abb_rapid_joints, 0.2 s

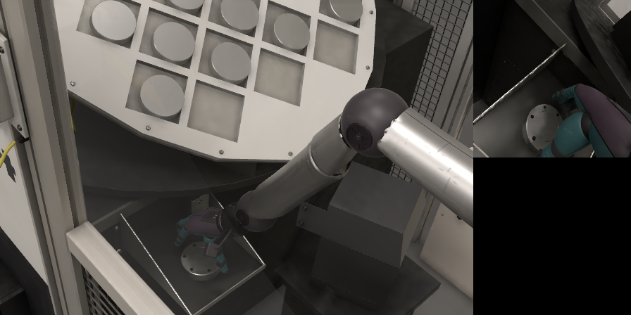R joints -8 83 5 68 11 -8 -17, 677 138 52, 0 0 -100, 98 21 0, 96, tips 15 -12 123, 21 106 124, 4 106 125, -13 107 122, -28 104 102. Torso joints 818. Camera 9 712 1224, 50 -49 -71, -66 -75 5
MoveAbsJ [-7.8,82.7,5.0,68.4,11.5,-8.2,-17.4], vmax, fine, tool0;
g_MoveTo 96.0;
Set_thumb [14.9,-12.1,123.0];
Set_index [21.1,105.7,124.2];
Set_middle [3.9,106.3,125.3];
Set_ring [-12.6,106.7,121.6];
Set_little [-28.2,104.4,102.2];
Set_torso [818.4];

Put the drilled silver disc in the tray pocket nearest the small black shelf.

MoveAbsJ [-7.9,82.8,4.9,68.1,11.5,-7.8,-17.4], vmax, fine, tool0;
Set_thumb [14.9,-12.0,123.1];
